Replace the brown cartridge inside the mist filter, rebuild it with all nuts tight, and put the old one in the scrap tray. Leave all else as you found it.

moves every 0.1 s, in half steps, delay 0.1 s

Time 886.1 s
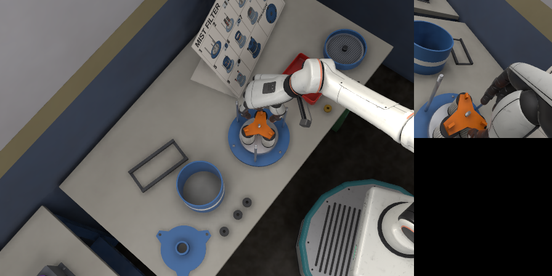C571 R510824373497600496402498518035t521528676i521606678m509562605r486557593l469555584e608727301

R501494498t500501500i500498500
R502484499t500505500i500494500
R502470501
R502458501t500504500i500493499
R502442501t500504500i500494499
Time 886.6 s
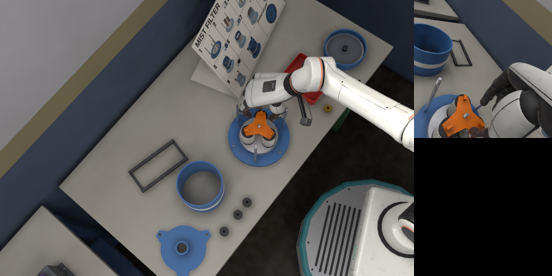C571 R510820373497600496402498518028t521532676i521601678m509562605r486557594l469555584e609727300

R504428501
R510420501t500504500
R518422503i500498500
R538434507t501511498i501489498m500500497r500500497l501501498
R559450513t500502500i500499500m500500501r500500501l501500500
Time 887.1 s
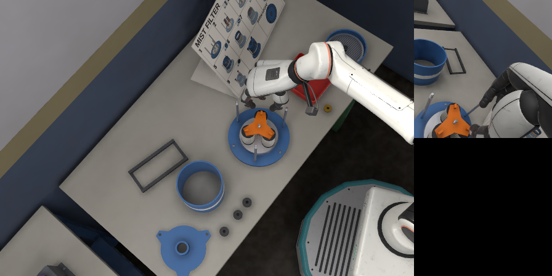C571 R513800374497600496402497518021t521537676i522596678m509562605r486557593l469555584e613726295

R573474520501498498500t501511498i501490498m500500498r500500498l501500498
R580492526t500495501i499505501m500500502r500500502l500500501
R581502524499498498500t499495501i499504501l500500501
R581502522
R581502522501498496500
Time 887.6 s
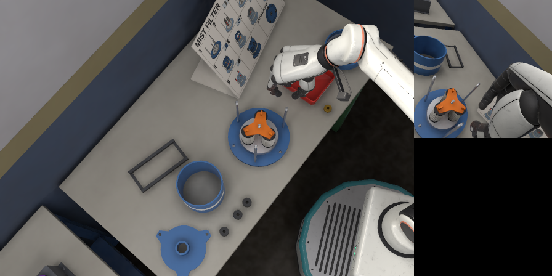C571 R533795380496600497401497517018t521538676i522594678m509561605r486557594l470556584e617726291

R583504523
R581506522
R579510523499498496500
R577516523
R575524522501498496500
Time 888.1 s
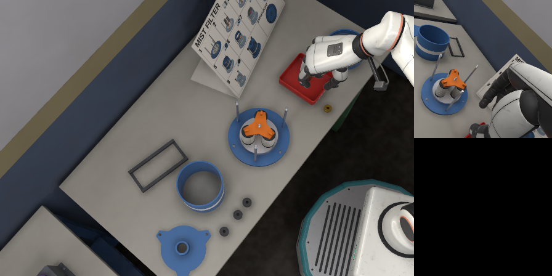C571 R555797386497600498401498516020t521537677i522595678m509561605r486557594l470555585e618726290

R565542519501498496500
R550564515
R529578509501498496500
R512582502
R503582497501498496500
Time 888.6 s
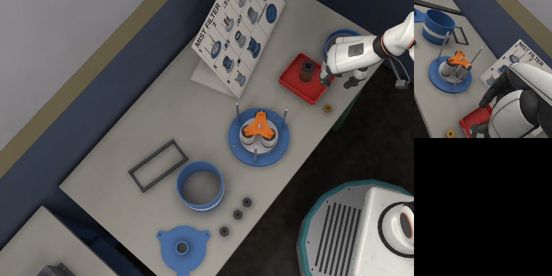C571 R568812391499600499401499514020t521537677i522595678m509561605r486557594l470555585e618726294

R501584496
R501586498
R502584501
R500578500
R500570500
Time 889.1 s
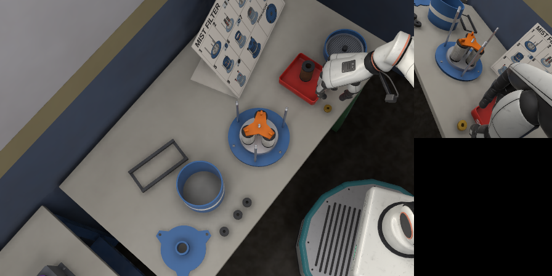C571 R569835391500600499401501513020t521537677i522595678m509561605r486557594l470555585e616727303

R501558498
R501546498
R501532498
R499518498
hold
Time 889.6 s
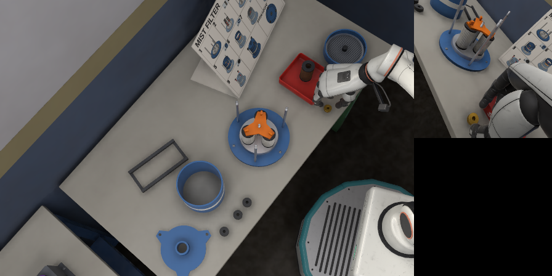C571 R569849391500600499401500513020t521537677i522595678m509561605r486557594l470555585e615728308

R501500498502500501500
R500498500
hold
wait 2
R501502498
R501506498
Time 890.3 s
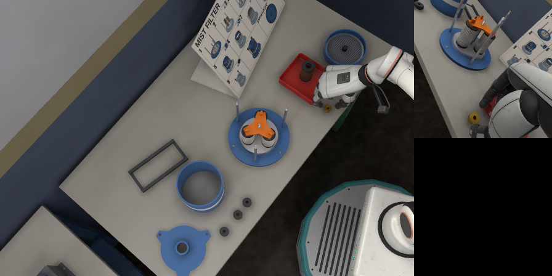C571 R569849391500600500401500513020t521537677i522595678m509561605r486557594l470555585e615728308

R501508498
R500510500
R498512499
R499512498
R501510498
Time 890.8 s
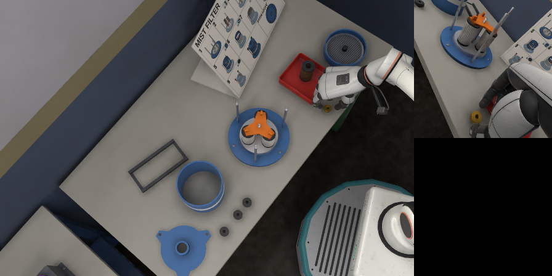C571 R568852391500600500401500513020t521537677i522595678m509561605r486557594l470555585e615728310

R501508498
R501510498
R501510498
R501508498
hold
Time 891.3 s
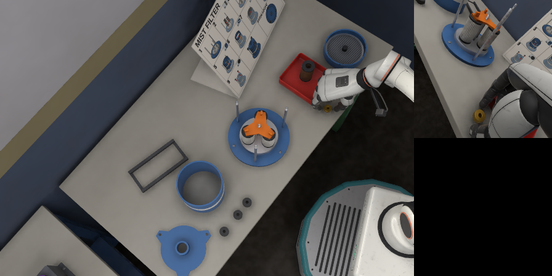C571 R569855390500600500401500513020t521537677i522595678m509561605r486557594l470555585e615729312

R501498498
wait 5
Rt500504500i499498500
Rt500507500i499496500
Ri500495500
Rt500505500i500495500
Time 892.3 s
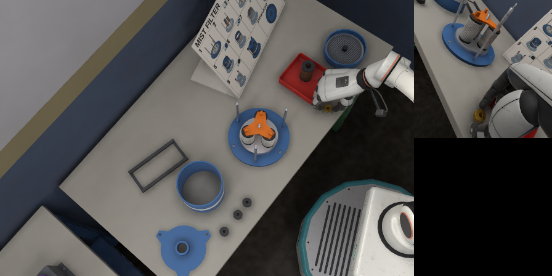C571 R569855390500600500401500513013t521543677i521592678m509561605r486557594l470555585e615729311

Rt500505500i500495500
Ri500495500
Rt500500499i501494500
Rt501506498i501493498m500501499r500500499l500500499
Rt501513496i502488496m500500496r500500496l500500497
